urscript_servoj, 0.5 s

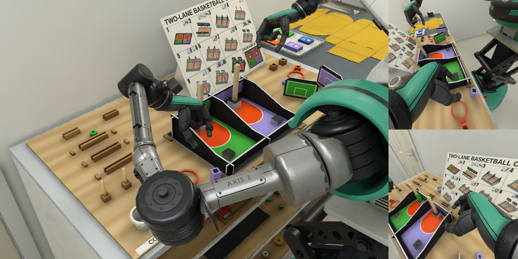R joints 67 73 -54 102 116 -57 12, 502 -214 196, -22 60 -77, 94 34 0, 28, tips 15 17 124, 15 76 125, 6 44 74, -10 40 66, -22 40 59. L joints 64 61 -53 100 121 -93 -40, 383 204 130, -45 -3 -89, -7 100 0, 24, tips 15 -20 125, 15 -74 126, 7 -43 74, -10 -41 66, -21 -39 60. Torso joints 255. Base. Camera -109 700 707, 57 -54 -62, -69 -72 0
servoj([1.1696, 1.2728, -0.9389, 1.7820, 2.0187, -0.9947, 0.2161]) # right
rq_move(181) # right
set_thumb([0.015, 0.017, 0.124]) # right
set_index([0.015, 0.076, 0.125]) # right
set_middle([0.006, 0.044, 0.074]) # right
set_ring([-0.010, 0.040, 0.066]) # right
set_little([-0.022, 0.040, 0.059]) # right
servoj([1.1109, 1.0733, -0.9335, 1.7468, 2.1040, -1.6146, -0.6917]) # left
rq_move(191) # left
set_thumb([0.015, -0.020, 0.125]) # left
set_index([0.015, -0.074, 0.126]) # left
set_middle([0.007, -0.043, 0.074]) # left
set_ring([-0.010, -0.041, 0.066]) # left
set_little([-0.021, -0.039, 0.060]) # left
set_torso([0.255])
set_base([0.000, 0.000, 0.0000])

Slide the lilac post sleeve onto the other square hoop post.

servoj([1.1693, 1.2727, -0.9389, 1.7816, 2.0190, -0.9948, 0.2152]) # right
set_thumb([0.016, 0.017, 0.124]) # right
set_middle([0.006, 0.043, 0.075]) # right
set_ring([-0.010, 0.041, 0.065]) # right
set_little([-0.021, 0.040, 0.059]) # right
servoj([1.0876, 1.0092, -0.9723, 1.7618, 2.0696, -1.7737, -0.8928]) # left
set_thumb([0.015, -0.019, 0.125]) # left
set_base([0.000, 0.000, 0.0001])
